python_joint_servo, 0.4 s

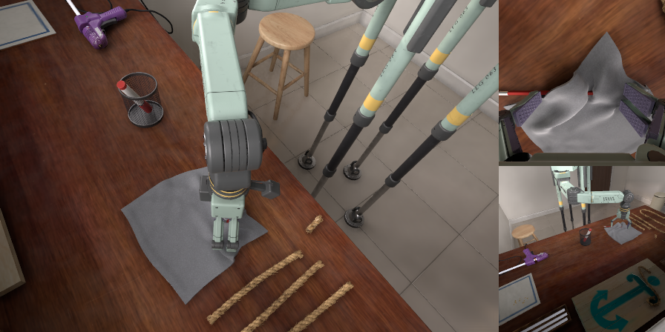R joints -30 92 -92 78 -87 89 -80, 438 559 756, 0 -2 -100, -15 99 -2, 120. Torso joints 580. Camera 409 791 1312, 0 -54 -84, -98 -16 10
arm.servo_j([-0.530, 1.611, -1.611, 1.367, -1.521, 1.562, -1.402])
arm.gripper.move(0.120)
torso.move(0.580)

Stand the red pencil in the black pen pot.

arm.servo_j([-0.530, 1.609, -1.613, 1.366, -1.521, 1.561, -1.404])
